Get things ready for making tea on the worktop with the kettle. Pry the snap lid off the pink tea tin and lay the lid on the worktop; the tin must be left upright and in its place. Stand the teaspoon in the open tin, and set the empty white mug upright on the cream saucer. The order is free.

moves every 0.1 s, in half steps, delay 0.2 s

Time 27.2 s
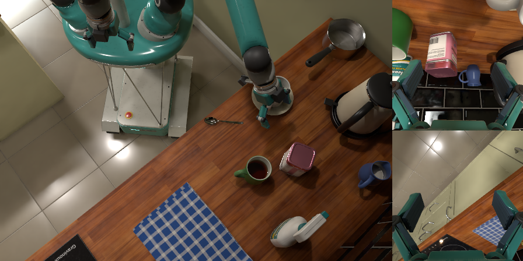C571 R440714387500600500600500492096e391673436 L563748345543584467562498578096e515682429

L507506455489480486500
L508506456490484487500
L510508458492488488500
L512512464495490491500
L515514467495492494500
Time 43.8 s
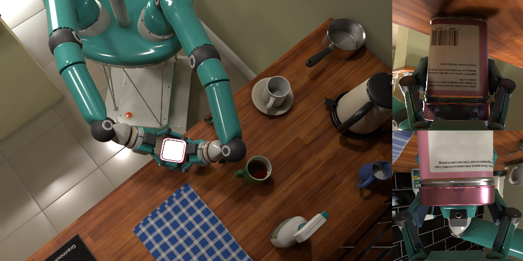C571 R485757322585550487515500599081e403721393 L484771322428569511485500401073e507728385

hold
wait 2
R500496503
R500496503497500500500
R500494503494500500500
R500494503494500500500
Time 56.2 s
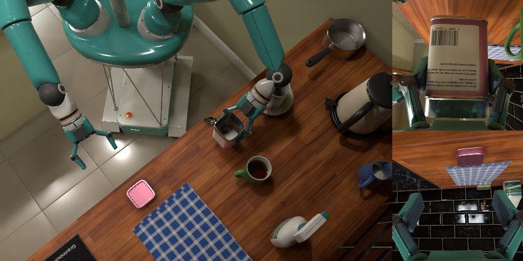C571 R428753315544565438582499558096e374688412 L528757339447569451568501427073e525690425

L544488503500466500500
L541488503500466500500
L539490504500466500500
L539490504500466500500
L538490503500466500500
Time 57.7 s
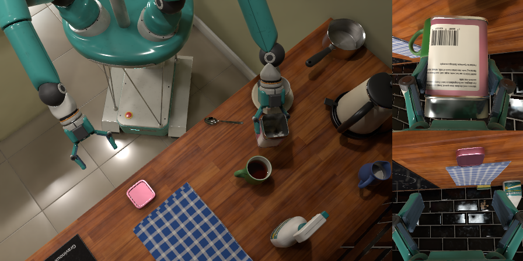C571 R428753315544565438582499558096e374688412 L560754338513569429598500518073e520682435

L519496488500472500500
L519496488500474500500
L519494488499474499500
L520494486499470499500
L523494484499468501500
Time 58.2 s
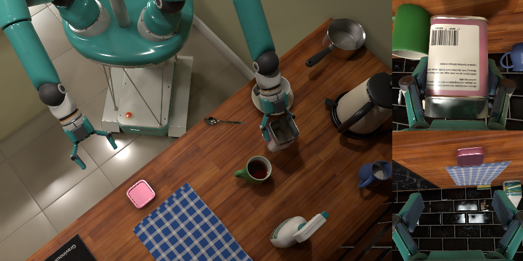C571 R428753315544565438582499558096e374688412 L566754335529570435591500541073e519683432

L525494482500468500500
L525496482499468499500
L525498482499468499500
L523498481499470499500
L525502477499470499500
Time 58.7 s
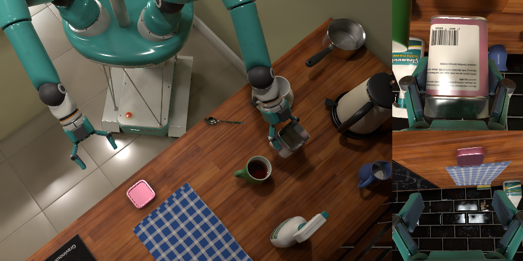C571 R428753315544565438582499558096e374688412 L572754330547570445576500565073e519687424

L525506474500468500500
L523510472500468500500
L521512475499472499500
L516514479499478499500
L513512482499484499500
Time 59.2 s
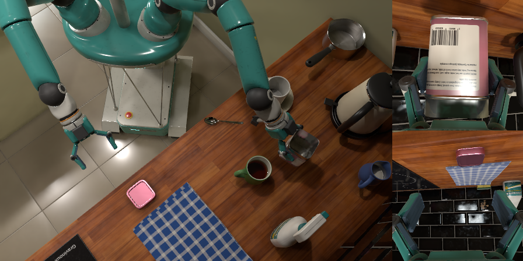C571 R428753315544565438582499558096e374688412 L579756324561570462554500584073e519696411

L507512487499490499500
L503512492500494500500
L502512496
L502514496
L502518496499500499500
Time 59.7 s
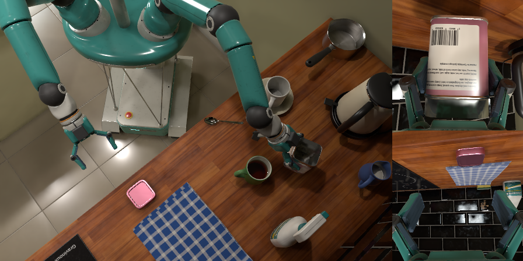C571 R428753315544565438582499558096e374688412 L582761319566569471541500591073e519706402

L501520499
L501520501
L500514503
L500508503
L501506501
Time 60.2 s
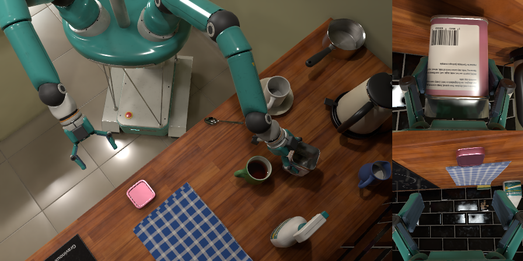C571 R428753315544565438582499558096e374688412 L582767318566569471541500591073e520709400

L500504503
L500500503
hold
hold
L500498503
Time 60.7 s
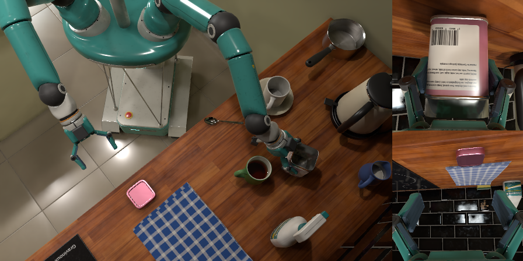C571 R428753315544565438581499558096e374688412 L582770318566569471541500591073e520710400

L497500503
L497500503
L499498501
L500500503
L500502503
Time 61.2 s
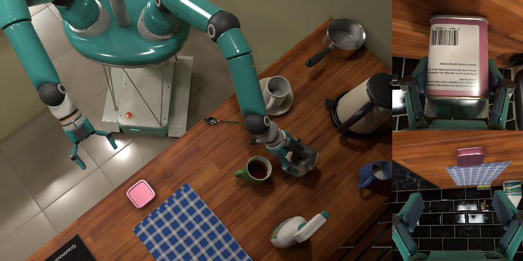C571 R428753315544565438581499558096e374688412 L582770318566569471541500591073e520710400

L500500503
L500498503
L500498503
L499500501
L499502501
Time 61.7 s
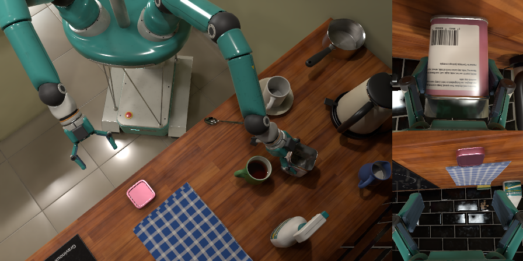C571 R428753315544565438582499558096e374688412 L582771318566569471541500591073e520710400

L499496501500500500500
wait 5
L501496501500500500523
L501498501
L500498503
hold
hold
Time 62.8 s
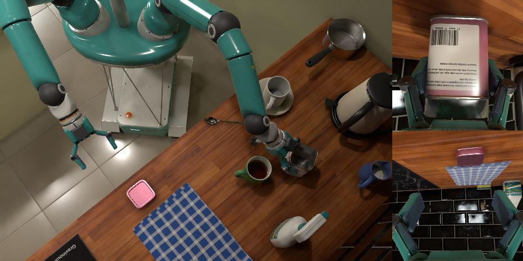C571 R428753315544565438582499558096e374688412 L582772318566569471541500591078e520710400

hold
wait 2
L500496503
L500492503
L497486503
L494482500
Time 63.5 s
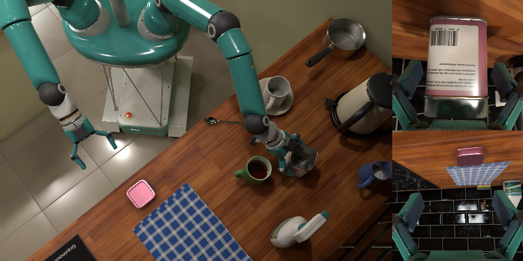C571 R428753315544565438582499558096e374688412 L582771319566569471541500591096e520710400

L494476503
L493470507
L490466510
L486464511
L478466512
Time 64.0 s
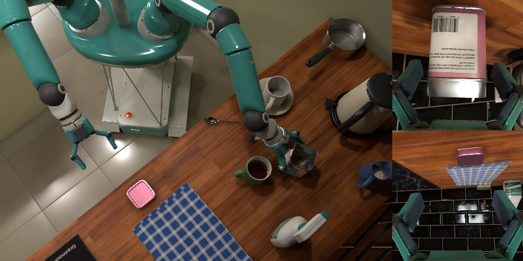C571 R428753315544565438581499558096e374688412 L580766319566569471541500591096e519707402

L473468515501500501500
L467470520504498507500
L461470523507494513500
L457474530508492517500
L454478533509492522500
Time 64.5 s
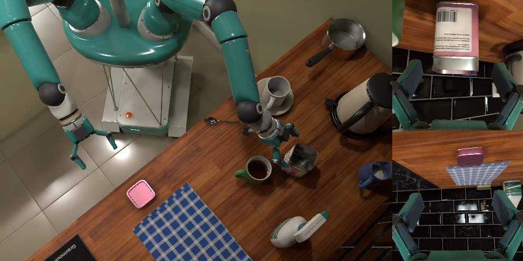C571 R428753315544565438581499558096e374688412 L572757324563573474539500592096e516698407

L457484533508492523500
L461490529508492523494
L465494533508490523500
L468496536506488524483
L466502537506488527500
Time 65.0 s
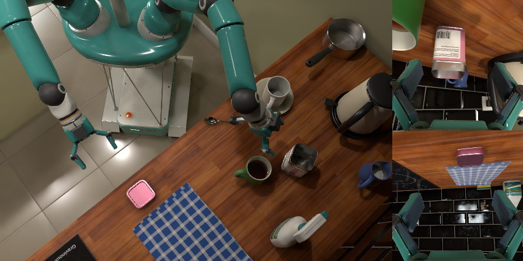C571 R428753315545565438581499558096e374688412 L561754331550584482533500595096e514693410

L466508537508488529481
L468510539508486529500
L468510539506486527478
L468512539506488527500
L472514540506488527482
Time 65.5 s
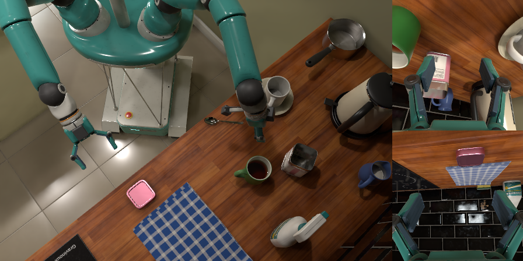C571 R428753315545565438581499558096e374688412 L552756341529595492521501598064e514691413

L475516537505488526500
L476518533505488523490
L478518526505490520500
L481518521504492519500
L485520517502494514500
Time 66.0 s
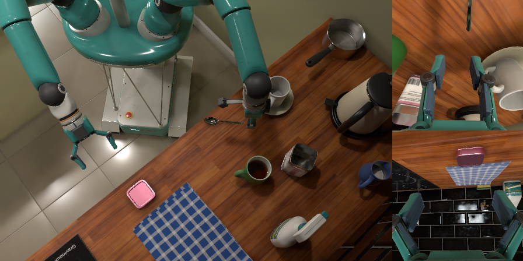C571 R428753315545565438581499558096e374688412 L544761350507600499509500600036e516689418

L488524514501496510500
L490532510500496508500
L491536508501496507500
L494534505500498506500
L496530504
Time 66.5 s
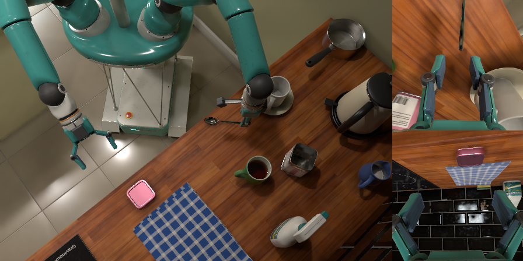C571 R428753315545565438581499558096e374688412 L540769354495600501504500600036e519690418

L498524504500498503500
L500518503
L500512503
L500506503
hold
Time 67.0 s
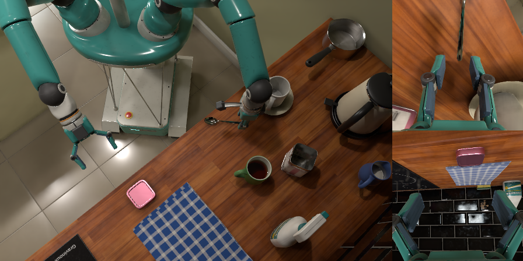C571 R428753315544565438581499558096e374688412 L540776355493600500503500600036e520692417

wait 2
L499500501500500500490
L500504503
L501508504
L501508501
L499508501
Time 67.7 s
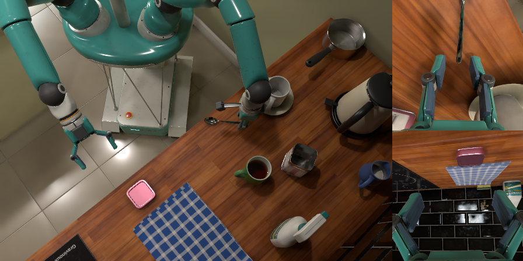C571 R428753315545565438582499558096e374688412 L540778355493600500503500600033e520692417

L499508501
L500506503
L500506503
L500506503
L500504503
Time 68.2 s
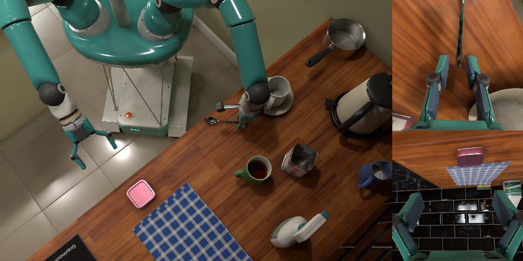C571 R428753315544565438582499558096e374688412 L540780355493600500503500600026e521693417

L501502501
L500502500
hold
L499500501
L500500503
